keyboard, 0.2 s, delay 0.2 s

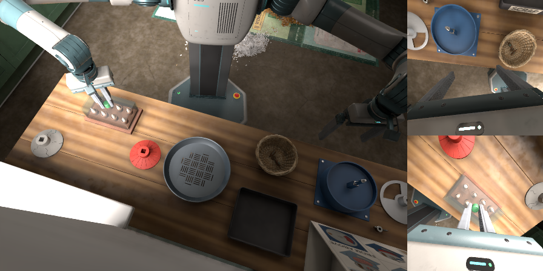R -338 756 460, 0 100 0, -96 0 -28, 21. L 470 692 307, 0 100 0, -100 0 4, 128. Base. Camera 851, 2 91 40, 100 -2 0

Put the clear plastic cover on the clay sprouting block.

R> z25
